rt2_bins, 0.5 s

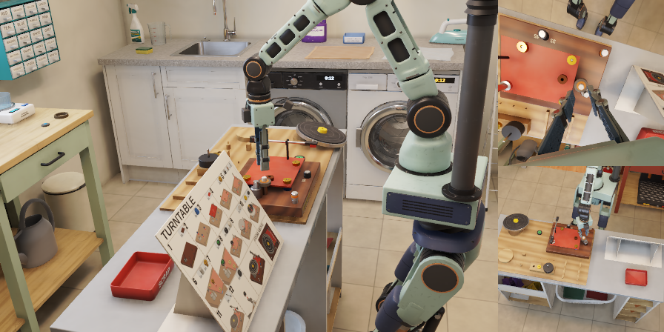R 474 71 161, 0 1 -100, -64 77 1, 32. Base. Camera -166 1358 803, 43 -80 -42, -89 -45 -6

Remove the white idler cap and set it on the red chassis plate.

0 127 129 117 128 128 128 196 128 128 128
